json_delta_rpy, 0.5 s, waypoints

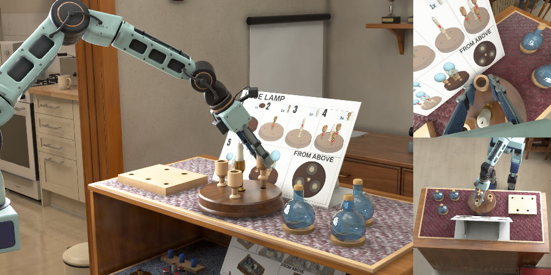R 762 -15 139, 58 -8 -81, -15 -99 0, 35. Camera -153 -1380 546, 47 86 -21, 87 -48 -2

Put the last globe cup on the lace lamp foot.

{"arm": {"position": {"x": 0.1, "y": -0.5, "z": -12.5}, "grip": 0.17}}
